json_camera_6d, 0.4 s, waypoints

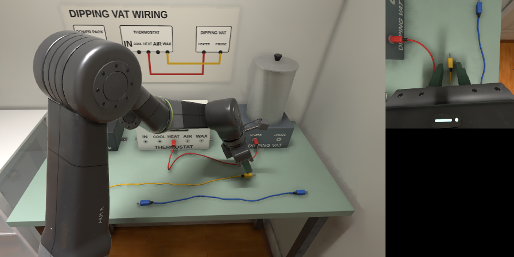R 170 116 737, 40 68 61, 15 61 -78, 28. Camera 593, 2 -79 -61
{"arm": {"position": [0.170, 0.116, 0.737], "rotation": [0.905, -0.402, -0.140, 0.149, 0.608, -0.780], "gripper": 0.028}}

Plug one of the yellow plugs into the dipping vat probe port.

{"arm": {"position": [0.175, 0.145, 0.761], "rotation": [0.908, -0.385, -0.164, 0.118, 0.613, -0.781], "gripper": 0.028}}
